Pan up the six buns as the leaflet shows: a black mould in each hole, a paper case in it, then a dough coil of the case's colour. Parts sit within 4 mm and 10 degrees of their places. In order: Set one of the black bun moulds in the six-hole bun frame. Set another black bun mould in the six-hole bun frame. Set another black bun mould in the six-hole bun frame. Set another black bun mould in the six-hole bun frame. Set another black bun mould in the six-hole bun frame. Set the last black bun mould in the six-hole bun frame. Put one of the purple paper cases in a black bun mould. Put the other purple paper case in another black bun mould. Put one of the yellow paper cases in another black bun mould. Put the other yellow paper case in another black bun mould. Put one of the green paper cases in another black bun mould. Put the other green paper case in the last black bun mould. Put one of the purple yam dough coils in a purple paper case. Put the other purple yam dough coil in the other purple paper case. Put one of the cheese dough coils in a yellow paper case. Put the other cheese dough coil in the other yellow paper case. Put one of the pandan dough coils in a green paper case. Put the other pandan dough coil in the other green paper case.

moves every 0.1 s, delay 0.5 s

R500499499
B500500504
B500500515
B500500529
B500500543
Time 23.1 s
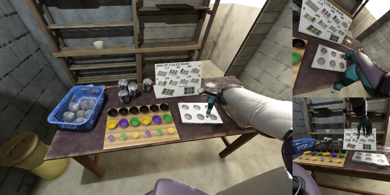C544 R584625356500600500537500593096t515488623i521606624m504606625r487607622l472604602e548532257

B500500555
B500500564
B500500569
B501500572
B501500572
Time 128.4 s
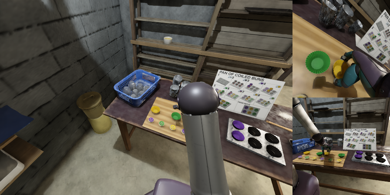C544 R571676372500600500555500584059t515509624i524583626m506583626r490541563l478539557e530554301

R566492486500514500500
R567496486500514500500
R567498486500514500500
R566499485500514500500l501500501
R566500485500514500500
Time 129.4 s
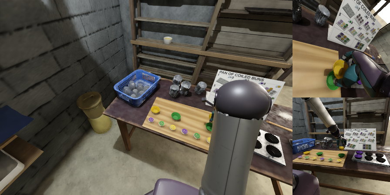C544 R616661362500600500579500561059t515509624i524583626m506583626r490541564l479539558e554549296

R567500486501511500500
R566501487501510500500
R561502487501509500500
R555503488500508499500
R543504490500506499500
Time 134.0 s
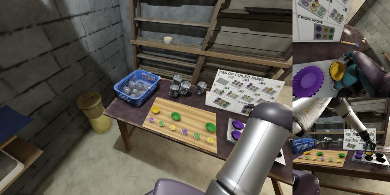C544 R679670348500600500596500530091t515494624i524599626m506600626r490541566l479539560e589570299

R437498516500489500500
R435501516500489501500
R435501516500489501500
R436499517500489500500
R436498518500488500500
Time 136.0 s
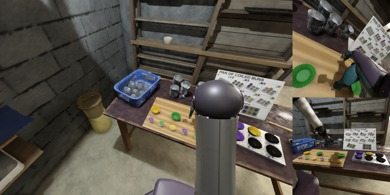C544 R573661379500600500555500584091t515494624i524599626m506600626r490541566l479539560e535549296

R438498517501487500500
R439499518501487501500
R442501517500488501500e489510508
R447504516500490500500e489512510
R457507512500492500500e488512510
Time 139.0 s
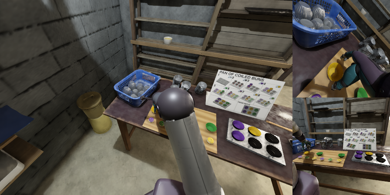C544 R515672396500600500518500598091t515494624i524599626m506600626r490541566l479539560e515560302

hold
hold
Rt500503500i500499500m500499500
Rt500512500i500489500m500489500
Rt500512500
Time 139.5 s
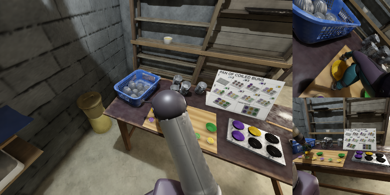C544 R516678396500600500518500598091t515494624i524599626m506600626r490541566l479539560e513564305

Rt500511500i500491500m500489500
Rt500502500i500501500m500499500
Rt500501500i500501500m500499500
Rt500502500i500498500m500496500
Ri500498500
Ri500497500
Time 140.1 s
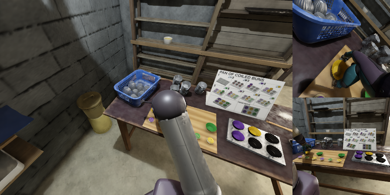C544 R516678396500600500518500598069t515505625i524589626m506590626r490541566l479539560e513564305

Ri500497500
hold
Rt500502500i500501500m500498499r500500499l500500499
Rr500500498l500500498
Rt500503500r500500497
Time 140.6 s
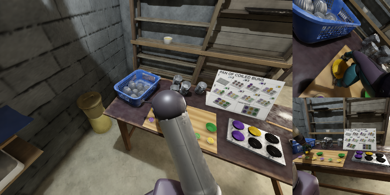C544 R516678396500600500518500598062t515509625i524587626m506585626r490541566l479539560e513564305

Rm500498500l500500498
hold
hold
R500494499
R500486499
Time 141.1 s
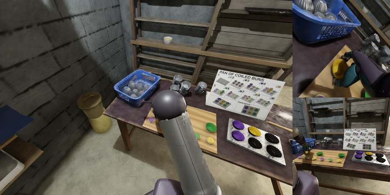C544 R516678396500600500518500598060t515510625i524587626m506583625r490541565l479539558e513564305

R503475497r500500499
R507466494500501500500
R519464489500503500500
R532468484500505500500
R546477478499508500500
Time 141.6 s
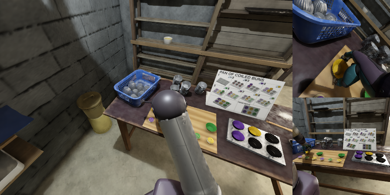C544 R515677396500600500518500598060t515510625i524587626m506583625r490540563l478539557e514563304

R555486475499510501500
R560493473500512500500
R563498472500512500500
R563500471500513500500
R563501470500513500500
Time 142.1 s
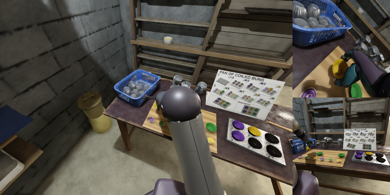C544 R523664392500600501522499598060t515510625i524587626m506583625r490540562l478539557e518555298

R561500471500514500500
R559499472500514500500
R561499474500514500500
R562500474500514500500
R564499473500515500500
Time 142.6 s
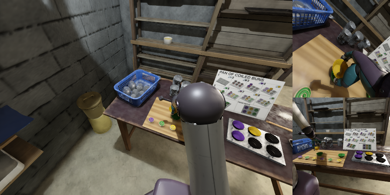C544 R552662379500600500541500591060t515510625i524587626m506583625r490540562l478539557e527548292

R562498472500515500500
R561497472500515499500
R561498471500515499500
R563499471499515500500
R564500472499515500500
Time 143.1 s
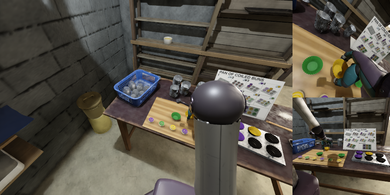C544 R576662369500600500557500582060t515510625i524587626m506583625r490540562l478539557e534546291

R565499473500515500500
R564499472500515500500
R563499470500515500500
R562498469500514499500
R561498469500514499500
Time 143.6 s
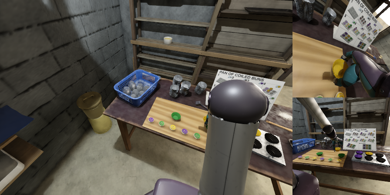C544 R603662357500600500575500566060t515510625i524587626m506583625r490540562l478539557e544545291

R561499470500513499500
R560500471500513500500
R559500473500512500500
R556501475500512500500
R552503477500510499500
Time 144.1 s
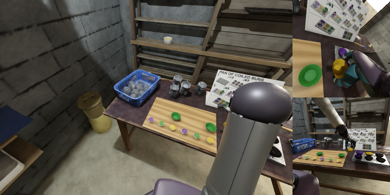C544 R633662343500600500589500546060t515510625i524587626m506583625r490540562l478539557e560547291

R543506480500508499500
R533507484501506499500
R520506489501504500500
R510505494
R504503498
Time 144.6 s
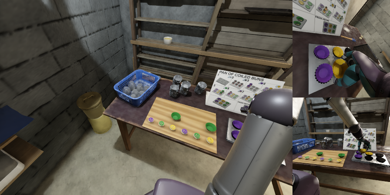C544 R656662333499600500595501531060t515510625i524587626m506583625r490540562l478539557e571551291

hold
hold
hold
hold
hold
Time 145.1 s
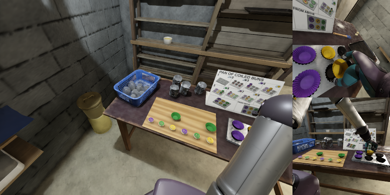C544 R668665328500600500597500524060t515510625i524587626m506583625r490540562l478539557e581556291

R499499499
R498499499
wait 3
R499505499
R499511499
R498517499
R499518499
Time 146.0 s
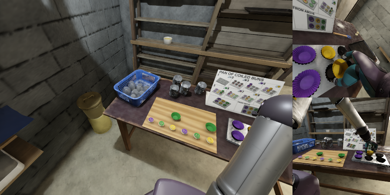C544 R668665328500600500597500524060t515510625i524587626m506583625r490540562l478539557e581556291

R498517499
R499513499
R499509499
R499505499
hold
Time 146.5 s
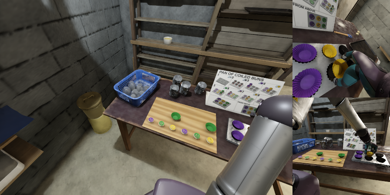C544 R668670328500600500597500524060t515510625i524587626m506583625r490540562l478539557e582558293

hold
R499499499t499501500
Rm500499500
Rt500499500i500501500m500501500
R500499499t501496500i500504500m500503500
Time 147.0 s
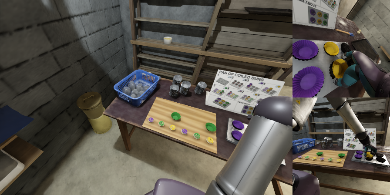C544 R667674327500600500597500524059t515510625i524587626m506583625r490540562l478539557e583560295

Rt501494500i500506500m500505500
Rt500485500i500513500m500517500r500500502l500500501
Ri500509500m500514500l500500502
R499498499r500500502
R499493500r500500502
R497486501i500500499l501500501
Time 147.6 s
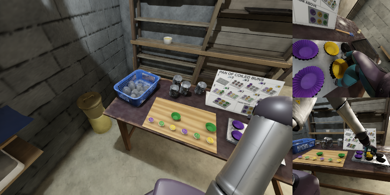C544 R667674327500600500597500524064t515508625i524590626m506585625r490540562l478539557e583560295

R489478505500498500500
R478473510500496500500
R464474516500493500500
R453480521500491500500
R445487525500489500500
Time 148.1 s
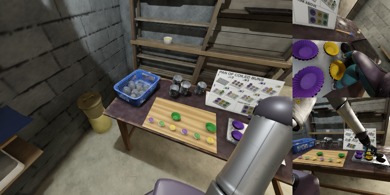C544 R667674327500600500597500524091t515494625i524600626m506600625r490540565l478539559e583560294

R443492528500488500500
R442496528500488500500
R443498526500487500500
R443501526500487500500
R444503526500487500500
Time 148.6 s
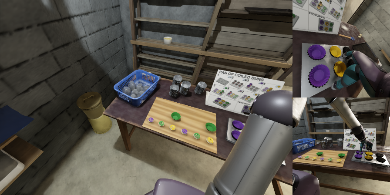C544 R654663334500600500595500532091t515494625i524600625m506600625r490540566l479539559e570551292

R448505525500487501500
R453506522500488501500
R463508517500491501500
R473510512500494500500
R484509507500496500500
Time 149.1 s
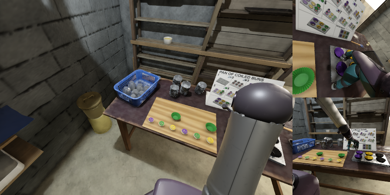C544 R632662345500600500588500548091t515494625i524600625m506600625r490540566l479539559e558548292

R492506503
R497503500
hold
R500500499
hold
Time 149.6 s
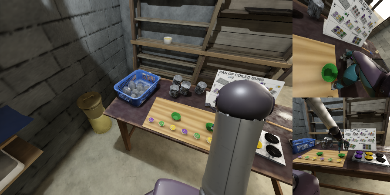C544 R613665355500600500579500561091t515494625i524600625m506600625r490540566l479539559e550548295

hold
hold
hold
R501499499
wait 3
R500507500
R499515500
R499522501
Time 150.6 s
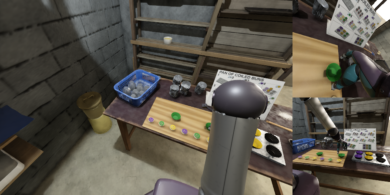C544 R611667355500600500578500563091t515494625i524600625m506600625r490540566l479539559e549549296

R499524500
R499522500
R499517499
R500510499
hold
hold
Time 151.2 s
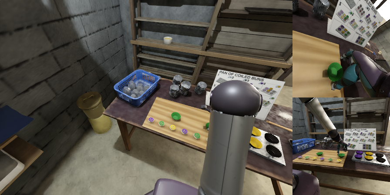C544 R610672356500600500578500563091t515494625i524600625m506600625r490540566l479539559e550552300

hold
Rt500505500i500493500m500494500
Rt500511500i500487500m500488500
Rt500511500i500487500m500488500
Rt500510500i500494500m500495500
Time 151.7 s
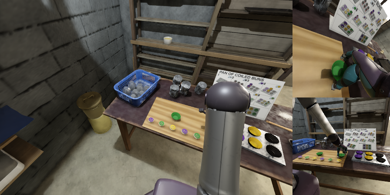C544 R610678356500600500578500563091t515494625i524600625m506600625r490540566l479539559e550555304

Rt500503500i500497500m500495500
Rt500503500
Rt500501500i500497500m500499500
Rt500502500i500499500m500499500
Ri500498500m500498500
Rr500500498l500500499
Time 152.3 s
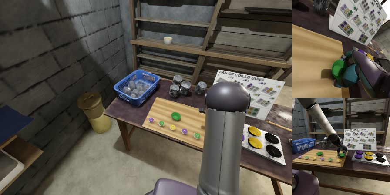C544 R610678356500600500578500563064t515507625i524586625m506588625r490540566l479539559e550555304

Ri499498500l500500498
Rt500502500r500500498
Rm500499500l500500498
Ri500498500r499501499
hold
Rm500499500
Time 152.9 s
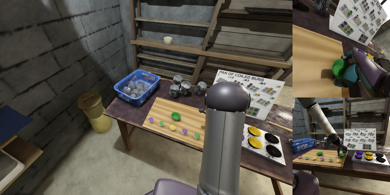C544 R610678356500600500578500563060t515508625i524584625m506584625r490540565l479539559e550555304

R500498499
R500493499
R500485499
R503475498500501500500
R509468496500502500500
R523467493500505500500
R538470491500507500500
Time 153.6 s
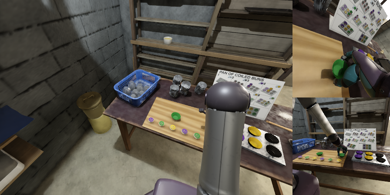C544 R610678356500600500578500563060t515508625i524584625m506583625r490541563l479539556e550555303

R552478489500510500500e529495488
R559485488500511500500e535501493
R564491486500512500500e536506497
R565494485500512500500
R564497484501511500500
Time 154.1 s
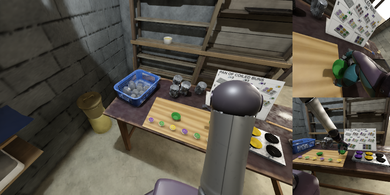C544 R615667355500600500580500560060t515508625i524584625m506583625r490541563l479539556e552549296

R563499483501511500500
R563500484500510500500
R563501485500510500500
R563500486500510499500
R564498485500509499500
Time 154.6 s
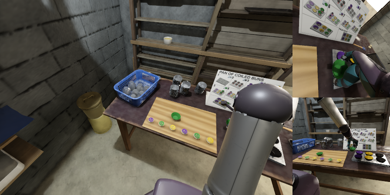C544 R638661350500600500588500547060t515508625i524584625m506583625r490541563l479539556e564550294

R564498485500509499500
R564499485501508500500
R559502486501507500500
R551503488501506499500
R538506491500505499500
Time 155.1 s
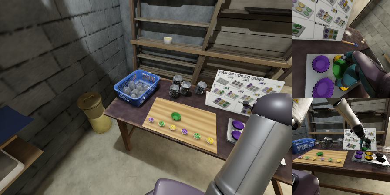C544 R669662343500600500595501531060t515508625i524584625m506583625r490541563l479539556e583560294

R527508493500504499500
R515508495
R507506496
hold
hold
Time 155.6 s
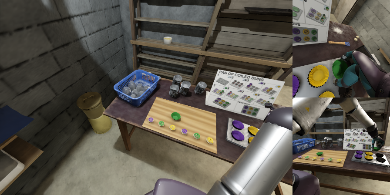C544 R695662338499600500598501520060t515508625i524584625m506583625r490541563l479539556e598573292

hold
hold
R499499499
R498499499
hold
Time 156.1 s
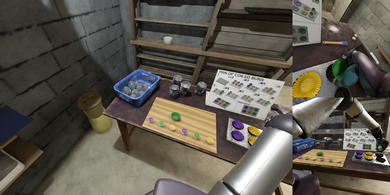C544 R701665336500600500598500518060t515508625i524584625m506583625r490541563l479539556e601577292

Rt499502500
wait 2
R499504499
R499510498
R499516498
R499518498
R499516499
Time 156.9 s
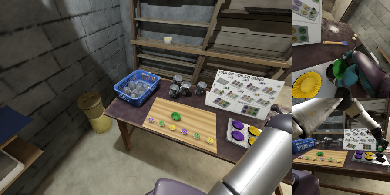C544 R700665336500600500598500518060t514508625i524583625m506583625r490541563l479539556e601576292

R499512500
R499507500
R499504500
hold
hold
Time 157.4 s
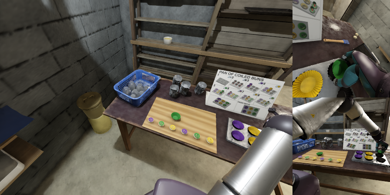C544 R700671335500600500598500518060t514509625i524583625m506583625r490541563l479539556e602579293

R499499499
Rt501502500
hold
hold
Rt500501500i500499500
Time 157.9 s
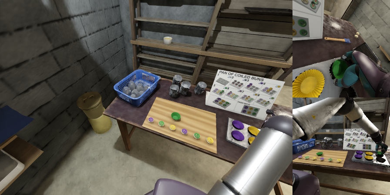C544 R700674336500600500598500518060t514509625i524583625m506583625r490541563l479539556e603581294

R499498499t499499500i500501500m500501500
Rt499497500i500503500m500503500
Rt500495500i500505500m500506500
Rt500485500i500515500m500516500r500500501l500500501
Rt500488500r500500502l500500502
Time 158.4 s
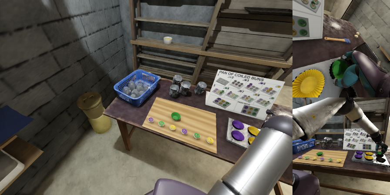C544 R700674336500600500598500518060t515508625i524584625m506583625r490541563l479539556e603581294

hold
R498498499t501499500r500500502l501500502
R498493499
R496485500r500499501
R486477502500498500500
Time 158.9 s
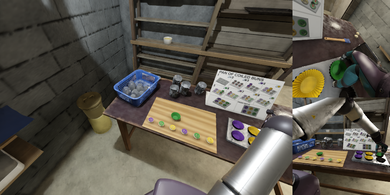C544 R700674336500600500598500518088t514494625i524598625m506598626r490541564l478539557e603581294

R473473505500497500500
R457475510500495500500
R446481515500493500500
R438488518500492500500
R435493519500491500500
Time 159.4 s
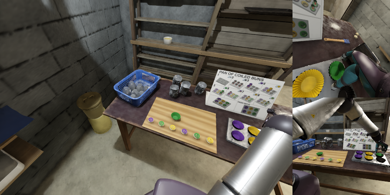C544 R699670336500600500598500518091t515494625i524600625m506600625r490540566l479539559e601577293

R434496519500490500500
R434498519499490501500
R435499518499489501500
R434499518500489501500
R434499518500488500500
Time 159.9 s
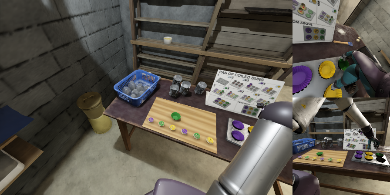C544 R676662342500600501596499528091t515494625i524600625m506600625r490540566l479539559e586562294

R433498518500488500500
R433498518500488500500
R432499518500488501500
R432500519500487501500
R432499519500486500500
